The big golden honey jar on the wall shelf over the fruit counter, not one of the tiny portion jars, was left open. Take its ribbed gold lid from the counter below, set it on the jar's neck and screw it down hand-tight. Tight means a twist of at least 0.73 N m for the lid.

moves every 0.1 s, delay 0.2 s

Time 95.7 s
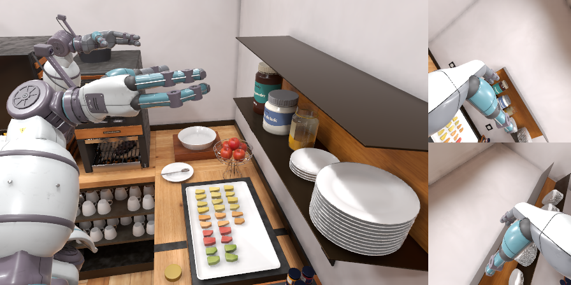C531 R486542376583492555554486417119t521486652i530630654m506630655e436621280 L417559531578500438438495422119t521513652i530370654m506370654e318667556

hold
R501501501t500503501i500497501m500496500 L501503498500500501500t500497501i500503501m500504500
R503503503t500507501i500493501m500493500 L502508495501499502500t500493501i500507501m500507500
R506506506500499501500t500510501i500490501m500490500 L505517490502498505500t500490501i500510501m500510500
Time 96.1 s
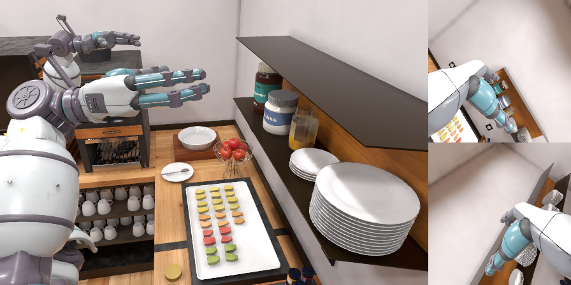C531 R486542376583492555554486417119t521487652i530629654m506630655e436621280 L417559531578500438438495422119t521513652i530371654m506370654e318667556

R510508509t500504500i500496500m500495500 L507527484503497508500t500490500i500510500m500510500
R513511512500499502500t500503500i500498500m500496500 L510536478503496511500t500499500i500501500m500501500
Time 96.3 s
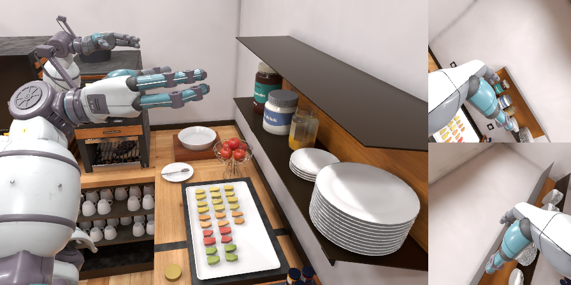C531 R487543377583492556554486417111t521492653i530623655m506625654e437621280 L417561529579502439439495421112t522508653i530377655m506375654e317667556

R515514514499499502500t500507501i500496500 L511542474504496513500t500490501i500505501m500503500
R516515515499498502500t500502500i500499500 L512545472505496514500t500497500i500501500
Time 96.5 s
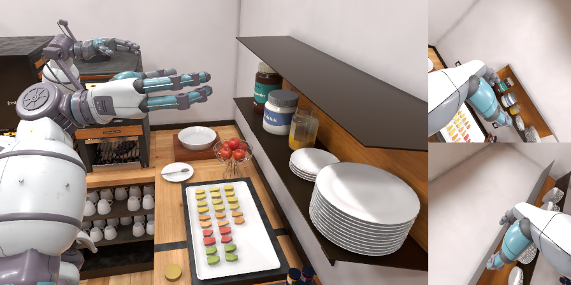C531 R489545379582493556555486418105t522495653i530620655m506621654e438621280 L419568525580508441441493419099t522502653i530383655m506382654e316668556

R517515515500498502500t500504500i500499500m500498500 L513545471505496514500t500497499i500502499m500505500
R517515515500498502500t500497500i500501500m500499500 L513545471505495514500t500500499i500501499m500504500
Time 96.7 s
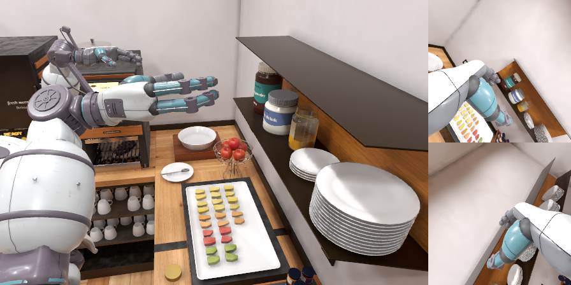C531 R492548382582494557556486418099t522499654i530618655m506619654e441621281 L421578520581517444445490417095t522498654i530384656m506382654e314668556

R516515515499499502500m500501500 L513546471505495515500t500497500i500501500m500502500
R516515516499499502500m500501500e508499505 L513546472505496515500t499500500i500502500m500501500
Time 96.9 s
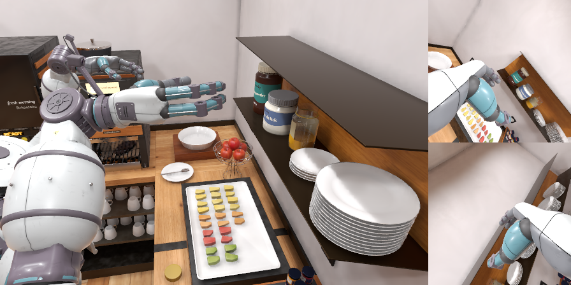C531 R496551385581495558557487419098t522500653i530618655m506618654e444622282 L424588514581527447449487415093t522498653i530384655m506385654e314667556

R515514516500498502500e508499505 L513546472504496514500t500501500
R516515516500498502500 L513546472504495514500t500501500
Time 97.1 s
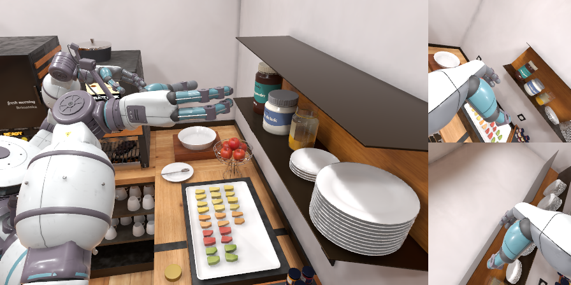C531 R499555389581497559558488420101t521497654i530619655m506619654e446622284 L427599508579537452454485413091t522496653i530385655m506386654e314666556

R516515515499498502500 L514546471505495515500
R517515515499498502500 L514546471505496515500
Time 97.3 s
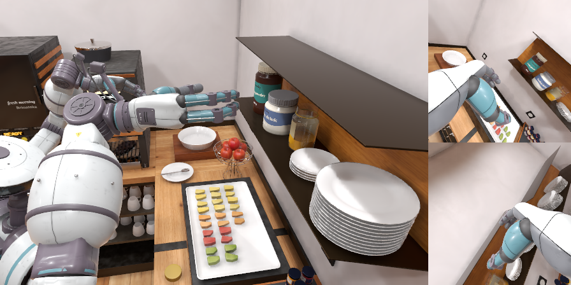C531 R502558392580498560560489420102t521496654i530619655m506619654e448622285 L429609502577546455458483411091t521497653i530387655m506386654e316664555

R517515515500498503500 L514546470505496515500e520480494
R517515515 L514546472505496515500e512469492
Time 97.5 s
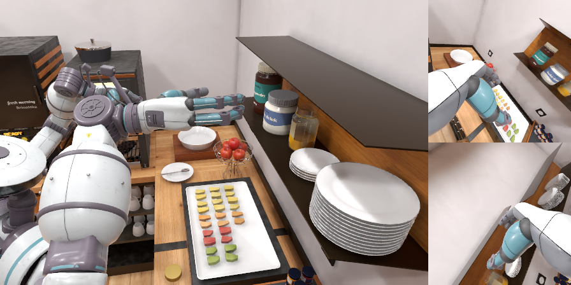C531 R506561395579500561561489421102t521496654i530619655m506619654e450622286 L432619496573555460464482409091t521497653i530387655m506386654e320661555

R515514515500499502500 L513545471505496514500e509461490
R515515515499498502500 L513546471504495514500e512458487
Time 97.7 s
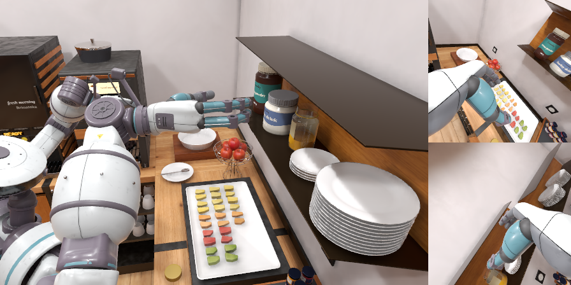C531 R511565400578501562562490422102t521496654i530619655m506619654e454622288 L435632488567566466469482406091t521497653i530387655m506386654e325654553

R515514515499498502500 L513546471504495514500e518458484
R517515515500498502500 L515545471505496514500e521455480
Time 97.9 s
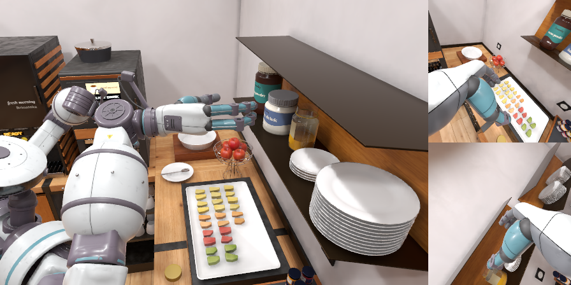C531 R513568402578503563563491422102t521496654i530619655m506619654e455622289 L437640484562572469473482405091t521497653i530387655m506386654e326650552

R518516516500498502500 L515547471505496514500e531462478
R517515515500498502500 L515545471505495514500e536461473
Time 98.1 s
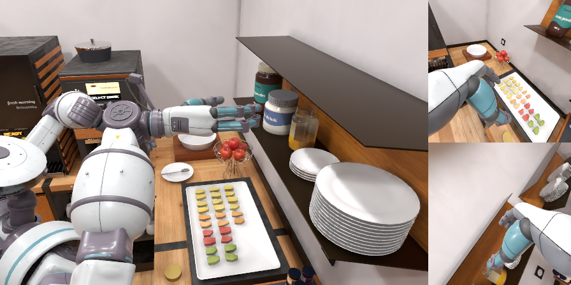C531 R516571405577504564564491423102t521496654i530619655m506619654e457622291 L440650478556579474479483404091t521497653i530387655m506386654e330641548

R516515515499498502500 L515547471504495515500e540464470
R516515515499498502500 L514547471504495514500e541463464
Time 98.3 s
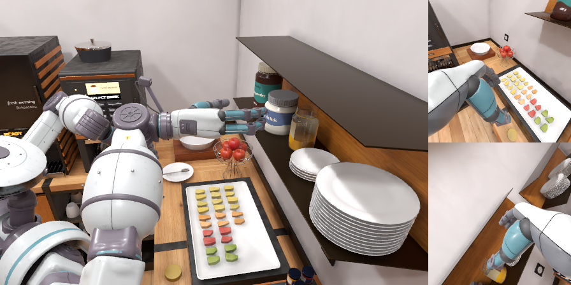C531 R520574409576505565565492424102t521496654i530619655m506619654e459622292 L442661472549585479483485403091t521497653i530387655m506386654e336633544

R516514515500498502500 L514546471504496514500e542463458
R516515515500498502500 L514546471505496514500e546471457
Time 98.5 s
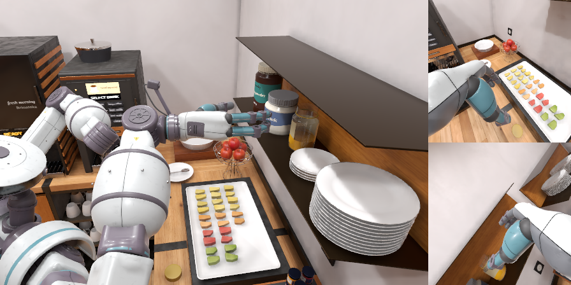C531 R523577412575507566566493425102t521496654i530619655m506619654e461622294 L445671466540590483489486402091t521497653i530387655m506386654e344625537

R516515515500498502500 L515546471505495514500e554488460
R516516516500498502500 L515548471505495514500e559504463
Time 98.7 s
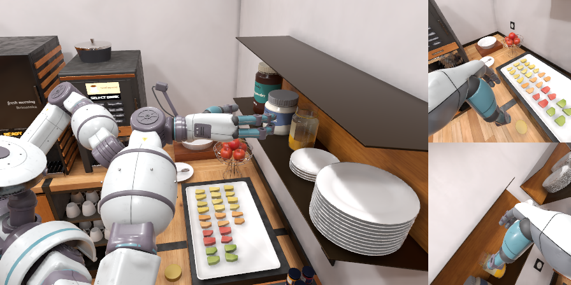C531 R527581415574508566567494426102t521496654i530619655m506619654e463623296 L448681461531594487494489401091t521497653i530387655m506386654e353617529

R517514516500498502500 L516548472504496513500e558512463
R517515517499498502500 L515549474504496512500e555521467
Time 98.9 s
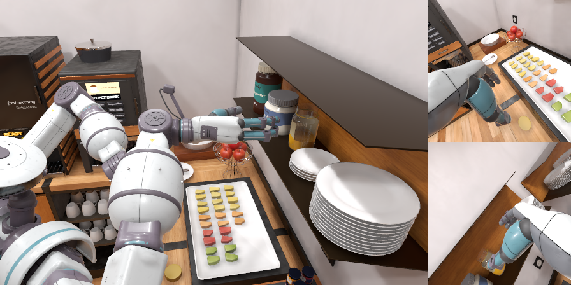C531 R530584418573509567568495427102t521496654i530619655m506619654e465623298 L450692454522597492498492400091t521497653i530387655m506386654e364614520

R515514516499498502500 L513547476504496511500e551531473
R514515515 L510547481503497509500e542532478
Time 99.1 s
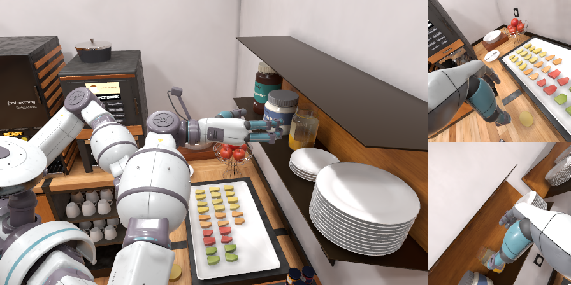C531 R534587422572511568569496428102t521496654i530619655m506619654e467623299 L453702449512599496502495400091t521497653i530387655m506386654e377616512

R515515515500498502500e508500509 L508547488502498506500e534542490
R516514516500498502500 L506546494501499503500e526553504
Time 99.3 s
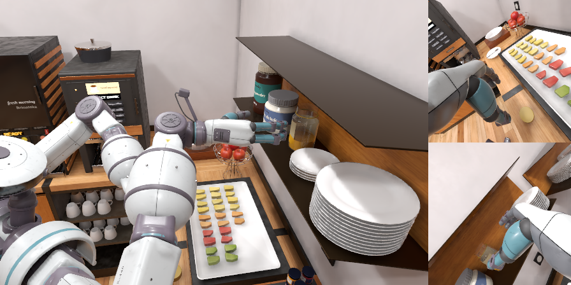C531 R537591425571512569570496428102t521496654i530619655m506619654e469622301 L455713444504600499506499400091t521497653i530387655m506386654e388623506

R515513517500498502500 L504546499e520560510
R515517518499498502500 L502548501e515564513
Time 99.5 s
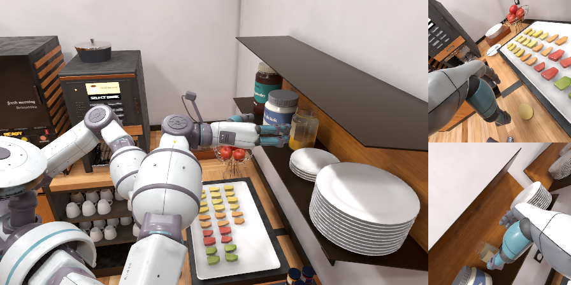C531 R540594428570513570571498429102t521496654i530619655m506619654e471622304 L457722442500600500507500400091t521497653i530387655m506386654e395631503

R515514516500498502500 L502546501e511562511
R515513514e511503510 L502543500e507562509
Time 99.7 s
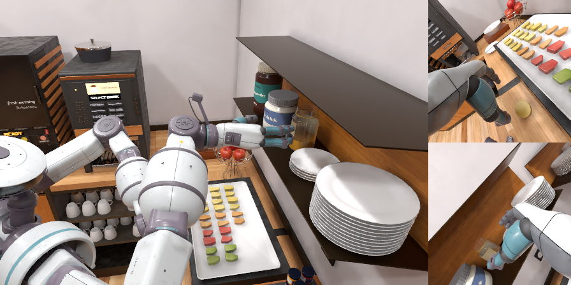C531 R544597432569515571572498430102t521496654i530619655m506619654e472622305 L457732442500600500507500400091t521497653i530387655m506386654e400644505

R513512511500499501500e516511511 L502538500e503562507
R510510509499499501500e515512509 L502530500e501548505
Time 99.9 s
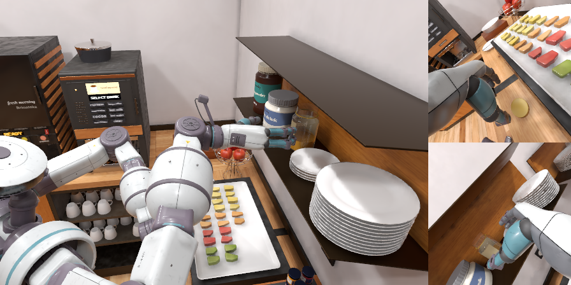C531 R547600436568516571572499431102t521496654i530619655m506619654e474622308 L458742442500600500507500400091t521497653i530387655m506386654e402657507

R507507506 L501521500
R503502503 L500510500
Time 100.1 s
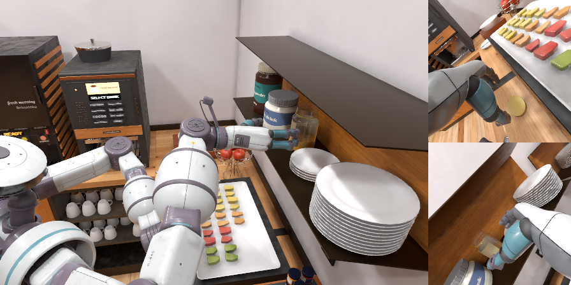C531 R549603438568517572573500432102t521496654i530619655m506619654e477623310 L458750442500600500507500400091t521497653i530387655m506386654e403670509

L499503500
hold
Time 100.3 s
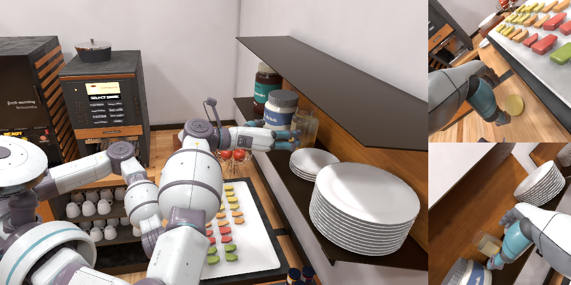C531 R551604439567517572573500432102t521496654i530619655m506619654e479625311 L459753442500600500507500400091t521497653i530387655m506386654e404677509

R500500500500500501500
hold
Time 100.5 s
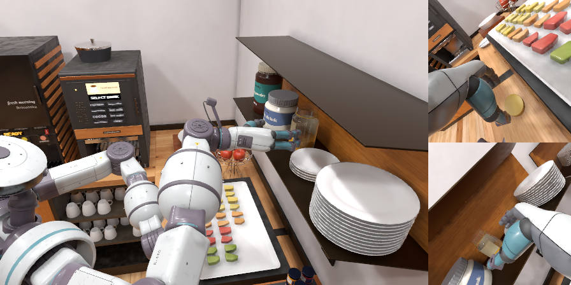C531 R551604439567517572573500432102t521496654i530619655m506619654e479625311 L459754442500600500507500400091t521497653i530387655m506386654e404677509

hold
R501501501 L500501500
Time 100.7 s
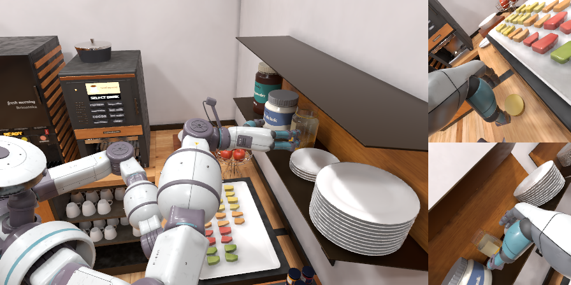C531 R551604439567517572573500432102t521496654i530619655m506619654e479625311 L459753442500600500507500400091t521497653i530387655m506386654e404677509

R504502501 L501503499e500508500
R509503502 L502507499e501516499
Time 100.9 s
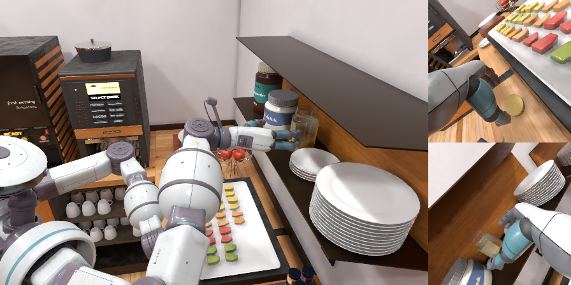C531 R551604439567518572573500432102t521496654i530619655m506619654e479625312 L459754442500600500507500400091t521497653i530387655m506386654e404677509

R519507506 L504514498e502521498
R527510510 L506520497e503521495
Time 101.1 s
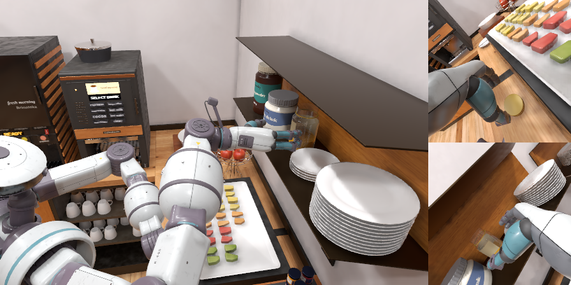C531 R552604439567518572573500432102t521496654i530619655m506619654e480625312 L459754442500600500507500400091t521497653i530387655m506386654e404678509

R532510513 L507524497e503524494
R531508515e512502516 L507525497e502525495
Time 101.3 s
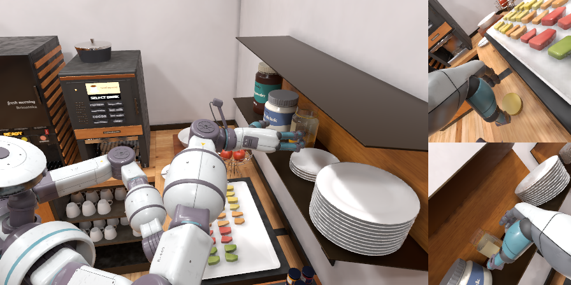C531 R556606441567518572573500432102t521496654i530619655m506619654e480625313 L460758441500600500507500400091t521497653i530387655m506386654e404682509

R526506518e515505519 L503525498e501523496
R522503520 L502521499e499520497
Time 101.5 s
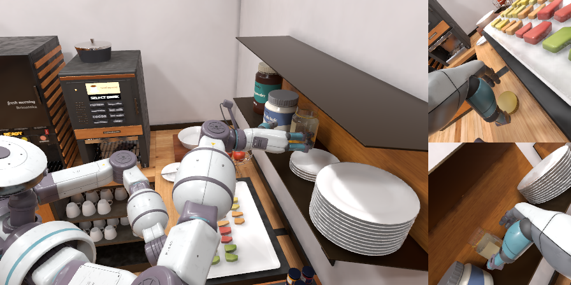C531 R564608444567518572573500432102t521496654i530619655m506619654e482624316 L461763441500600500507500400091t521497653i530387655m506386654e405687507

R518502520 L501517500e498518498
R514501517 L499515500e498516499
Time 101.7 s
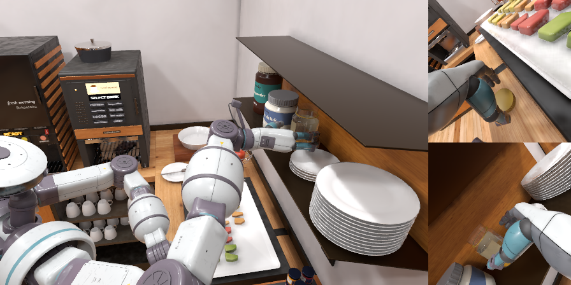C531 R569609448567518572573501432102t521496654i530619655m506619654e485625320 L462768440500600500507500400091t521497653i530387655m506386654e405692507

R510500512 L499510500
R506500507 L500507499
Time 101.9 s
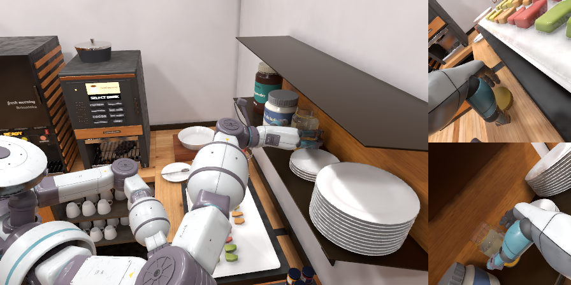C531 R573610452567518572573500432102t521497654i530619655m506619654e486622324 L462771440500600500507500400091t521497653i530387655m506386654e404696506

R503500502
hold
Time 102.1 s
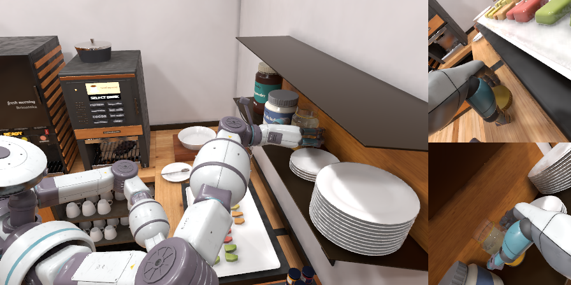C531 R575610454567518572573500432102t521497654i530619655m506619654e486620327 L462773440500600500507500400091t521497653i530387655m506386654e404699506

hold
hold
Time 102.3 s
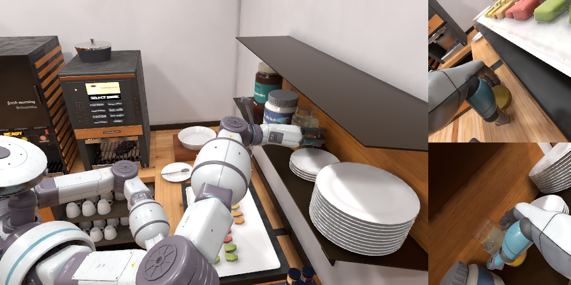C531 R575610455567518572573500432102t521497654i530619655m506619654e487620328 L462774440500600500507500400091t521497653i530387655m506386654e404699506

Rm500498500 Lt500498500i500502500m500502500
R499500499t500503500i500497500m500496500e503506497 L500502500i500501500m500501500
R498500497e505511496 L500504500t500491501i500505501m500503500e499506500
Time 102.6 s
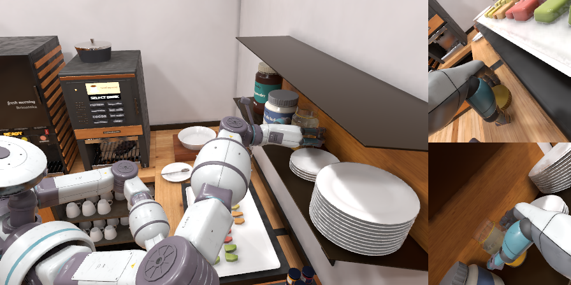C531 R575610454567518572573500432102t521496654i530619655m506619654e487620328 L462774440501600500507500400090t521497653i530387655m506386654e404699506

Re503508497 L500505500t500498500i500502500m500501500
R500500500t500501500m500499500 L500500500t500497500i500502500m500501500
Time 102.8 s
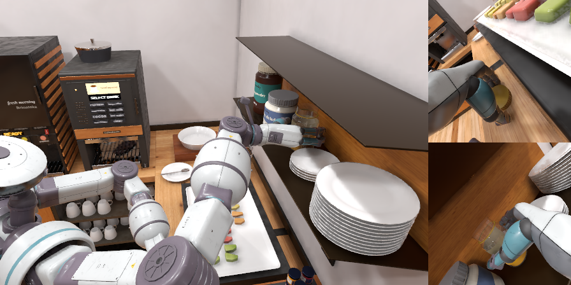C531 R575610454567518572573500432100t521497654i530618655m506617654e487621328 L462774440501600500507500400088t521496653i530388655m506387654e404699506

Rt500510501i500494501m500496500 Lt500491500i500506500m500504500
Rt500519501i500488501m500493500 Lt501484500i500510500m500507500
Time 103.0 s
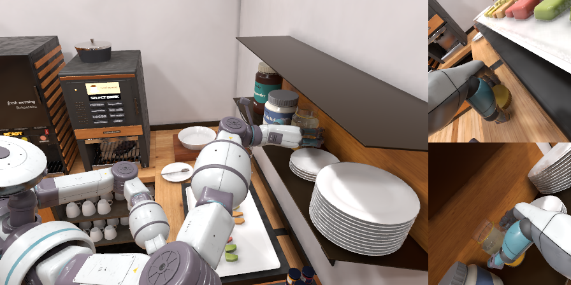C531 R575610454567518572573500432096t521499654i530616655m506616654e488623328 L462775440500600501507501400083t522492654i530390655m506388654e404700506

Rt501521500i500486500m500493499 Li500509500m500507500
R500500499t501517499i500489499m500492499
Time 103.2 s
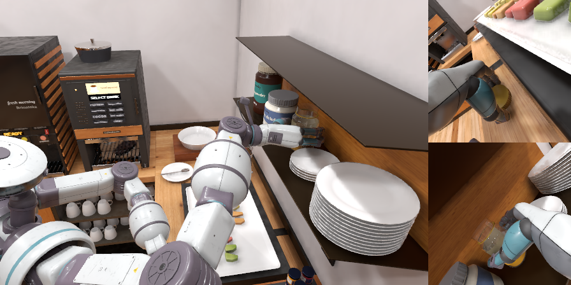C531 R575610454567518572573500432092t522502654i530614655m506614654e488623328 L462774440500600500506500400079t522490653i530392655m506389654e404700506

Rt501516498i500489499m500493499 Lt500489498i500511499m500508499
Rt500493499i500504500m500503501
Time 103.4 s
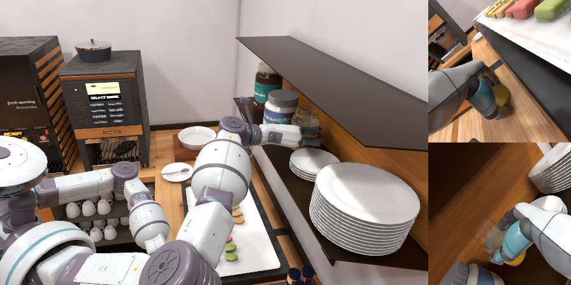C531 R574609454567518572573500432077t522511655i530607656m506609654e488623328 L462775440501600500507500400066t522481654i530396655m506394654e404700506

Rt499489499i500509500m500508501 Lt499496499i500506500m500504500
Rt499487499i500511499m500510501 Lt499503500i499500500m500500501
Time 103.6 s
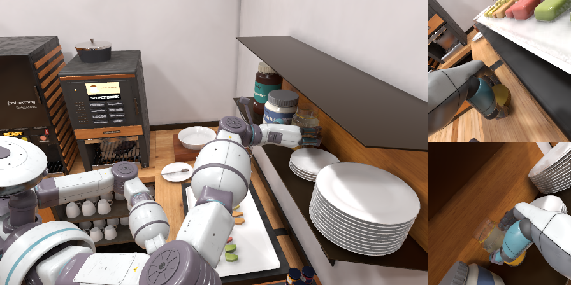C531 R575610454567518572573500432076t522511654i530607655m506607654e488623328 L462775440501600500507500400064t522481653i530398655m506396654e404700506

Rt500493499i500505499m500505500
Rt500499500i500502500m500500499 Lt500501500
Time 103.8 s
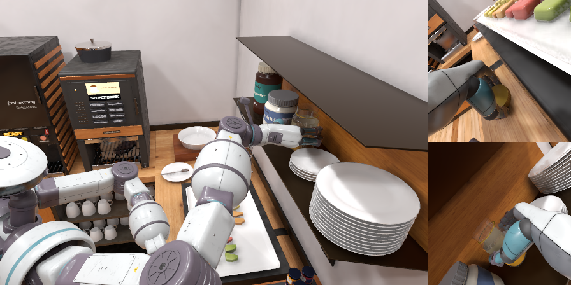C531 R575610454567518572573500432085t522506654i530611655m506611655e488623328 L462775440500600500507500400064t522482653i530399655m506397654e404700506

Rt500506500i500496500m500496499 Lt501491500i500505500m500502500
Rt500507500i500495500m500495500 Lt502479498i500512499m500506499
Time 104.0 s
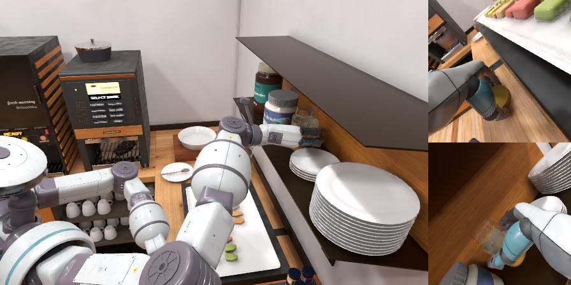C531 R575609454567518572573500432097t521499653i530617654m506616655e488623328 L462774440501600500507500400067t521485653i529398655m506397655e404700506

Rm500495500 Lt503468494i500519497m500510498
Rt500505500i500495500m500495500 Lt503468493i500521497m500511498
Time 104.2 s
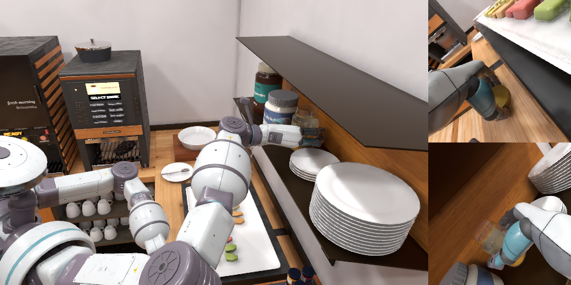C531 R575610454567518572573500432094t521501653i530616655m506614654e488623328 L462774440500600500507500400066t521484653i529399655m506397655e404700506

Rt500506500i500495500m500495500 Lt502467493i500523497m500513498
Ri500495500m500495500
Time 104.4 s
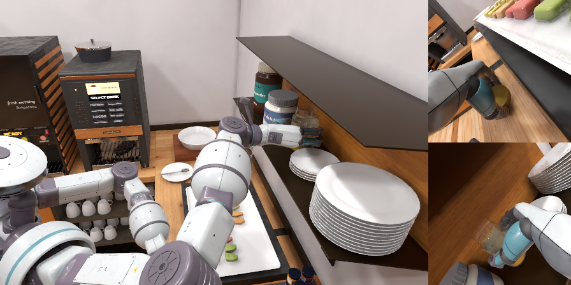C531 R575610454567518572573500432086t521505653i530612655m506611654e488623328 L462775440500600500507500400063t522481653i530399655m506397655e404700506

Rt500500501i500495500m500495500
Rt500499500i500495500m500501500
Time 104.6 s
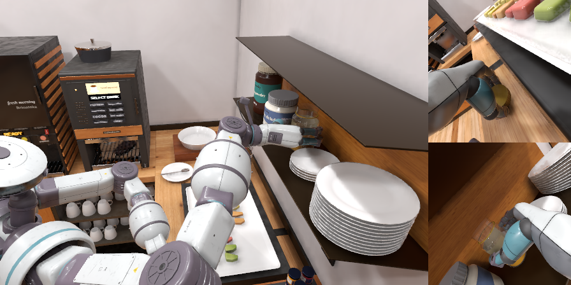C531 R575610454567518572573500432080t521508653i530609655m506608654e488623328 L462775440500600500507500400062t522481653i530399655m506397655e404700506

Rt500509500m500498500
Rt501524499i500489500m500494500
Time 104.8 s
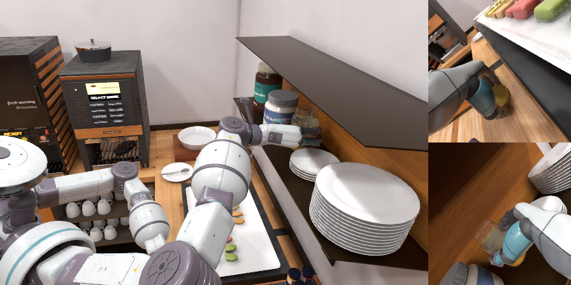C531 R575610454567518572573500432078t521508653i530607654m506607654e488623328 L462775440500600500507500400062t522481653i530400655m506398655e404700506

Rt502535496i500481499m500489499
Rt502535495i500479498m500489498
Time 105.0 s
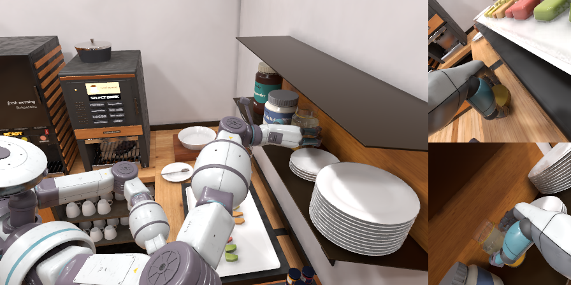C531 R575610454567518572573500432078t521508653i530605654m506607654e488623328 L462775440500600500507500400062t522481653i530400655m506398655e404700506

R501499499t502535495i500477498m500487498 L500498499
R501497499 L500495499e501494500
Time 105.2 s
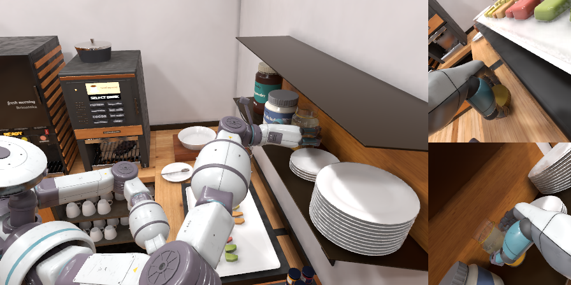C531 R574610454567518572573500432075t521511653i530606655m506606655e488623328 L462775440501600500507500400062t522481653i530400655m506398655e404700506

R498494499 L500487500e502485500
R494491498 L499478500e502477501
